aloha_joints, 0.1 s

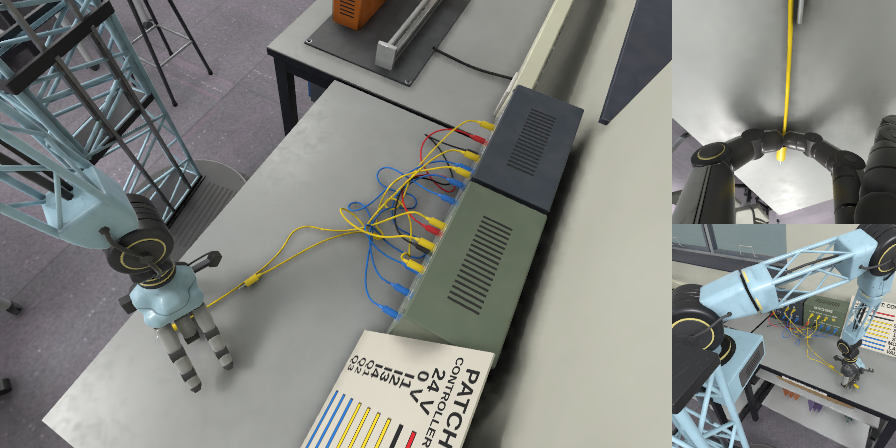R joints 54 73 15 104 -109 22 90, 498 -431 7, 3 -22 -98, 85 -51 14, 0, tips 0 -12 159, 30 123 158, 0 9 162, -30 124 157. Torso joints 851. Camera 811 -469 712, -15 44 -89, 93 37 3
[0.934, 1.267, 0.253, 1.818, -1.907, 0.381, 1.564, 0.00, 0.000, -0.012, 0.159, 0.030, 0.123, 0.158, 0.000, 0.009, 0.162, -0.030, 0.124, 0.157, 0.851]

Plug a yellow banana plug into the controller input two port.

[0.934, 1.268, 0.253, 1.817, -1.908, 0.381, 1.564, 0.00, 0.000, -0.006, 0.155, 0.030, 0.123, 0.157, 0.000, -0.001, 0.156, -0.030, 0.123, 0.159, 0.851]
